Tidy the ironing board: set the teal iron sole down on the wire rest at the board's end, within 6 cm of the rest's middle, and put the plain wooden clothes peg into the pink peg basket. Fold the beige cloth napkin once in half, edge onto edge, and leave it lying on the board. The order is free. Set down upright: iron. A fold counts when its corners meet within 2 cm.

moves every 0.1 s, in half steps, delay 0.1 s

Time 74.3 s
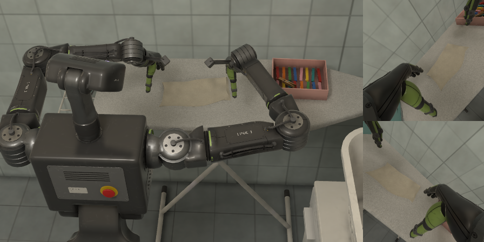C546 R530807597500600500493499600096t515487623i521606624m504607625r487607622l471604602e561767503 L462805607500600502465502406096t515512623i521394624m504393625r487393622l472396602e376765582

done
